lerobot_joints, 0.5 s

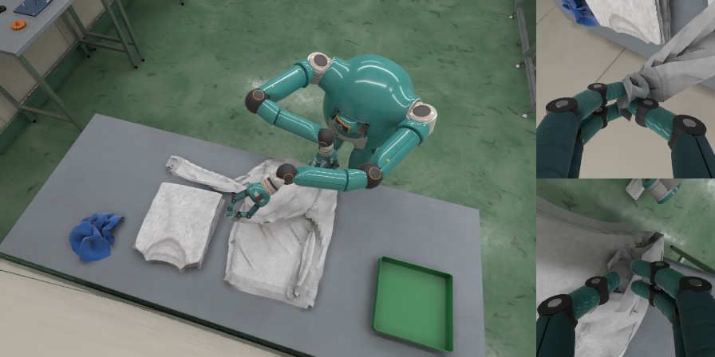R joints 112 44 -85 126 -90 67 150, 319 21 45, -9 19 -98, -71 68 20, 9, tips 0 -14 145, 12 13 146, -12 13 147. L joints 108 19 -56 54 -143 47 173, 780 -125 234, 81 -38 -44, 6 80 -59, 0, tips 0 6 143, 12 -7 145, -12 -7 145. Torso joints 407. Base. Camera 1025 198 1218, -38 -27 -88, -59 81 1
{"right_j1.pos": 111.9, "right_j2.pos": 43.5, "right_j3.pos": -85.1, "right_j4.pos": 125.5, "right_j5.pos": -90.4, "right_j6.pos": 66.8, "right_j7.pos": 150.2, "right_grip.pos": 7, "right_thumb_x.pos": 0.0, "right_thumb_y.pos": -13.6, "right_thumb_z.pos": 144.9, "right_index_x.pos": 11.5, "right_index_y.pos": 12.8, "right_index_z.pos": 146.3, "right_middle_x.pos": -11.5, "right_middle_y.pos": 12.8, "right_middle_z.pos": 146.5, "left_j1.pos": 107.9, "left_j2.pos": 19.4, "left_j3.pos": -56.0, "left_j4.pos": 54.4, "left_j5.pos": -143.0, "left_j6.pos": 47.1, "left_j7.pos": 173.1, "left_grip.pos": 0, "left_thumb_x.pos": 0.0, "left_thumb_y.pos": 6.2, "left_thumb_z.pos": 143.4, "left_index_x.pos": 11.5, "left_index_y.pos": -6.8, "left_index_z.pos": 145.0, "left_middle_x.pos": -11.5, "left_middle_y.pos": -6.8, "left_middle_z.pos": 145.3, "t1.pos": 407.1, "forward.pos": 0.0, "left.pos": 0.0, "turn_left.pos": 0.0}

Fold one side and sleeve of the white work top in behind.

{"right_j1.pos": 117.7, "right_j2.pos": 45.8, "right_j3.pos": -83.3, "right_j4.pos": 127.2, "right_j5.pos": -84.4, "right_j6.pos": 73.6, "right_j7.pos": 150.4, "right_grip.pos": 40, "right_thumb_x.pos": 0.0, "right_thumb_y.pos": -34.7, "right_thumb_z.pos": 145.7, "right_index_x.pos": 11.5, "right_index_y.pos": 32.6, "right_index_z.pos": 146.6, "right_middle_x.pos": -11.5, "right_middle_y.pos": 33.5, "right_middle_z.pos": 146.8, "left_j1.pos": 105.6, "left_j2.pos": 17.5, "left_j3.pos": -52.0, "left_j4.pos": 57.2, "left_j5.pos": -148.3, "left_j6.pos": 50.4, "left_j7.pos": 173.6, "left_grip.pos": 0, "left_thumb_x.pos": 0.0, "left_thumb_y.pos": -3.9, "left_thumb_z.pos": 138.3, "left_index_x.pos": 11.5, "left_index_y.pos": 1.0, "left_index_z.pos": 141.4, "left_middle_x.pos": -11.5, "left_middle_y.pos": 1.1, "left_middle_z.pos": 141.8, "t1.pos": 405.7, "forward.pos": 0.1, "left.pos": -0.1, "turn_left.pos": 0.0}
